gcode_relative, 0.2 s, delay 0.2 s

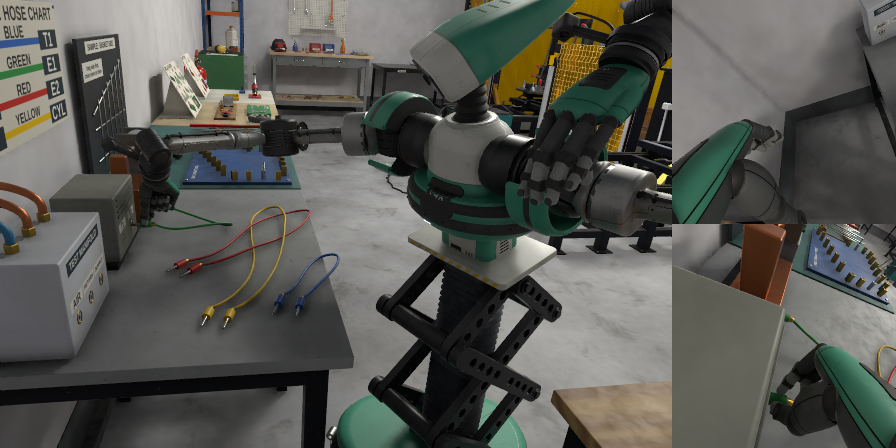R 586 -499 61, 27 -3 -96, -60 -79 -14, 2, tips 15 35 124, 16 58 125, 6 45 62, -10 43 56, -22 42 51. L 338 352 362, 0 0 -100, -100 0 0, 96, tips 15 12 123, 21 -106 124, 4 -106 125, -13 -107 122, -28 -104 102. Base. Camera 881 645 520, -56 -74 -38, -81 58 5

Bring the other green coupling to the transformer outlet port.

T1 G91 G1 X-0.6 Y0.1 Z2.0 A0.0 B0.0 C0.0 S0.0
T1 M100 (thumb) -3.9 -6.5 4.0
T1 M100 (index) -1.5 6.4 4.1
T1 M100 (middle) 0.0 -0.1 1.0
T1 M100 (ring) 0.1 -0.3 1.2
T1 M100 (little) -0.5 0.0 1.0
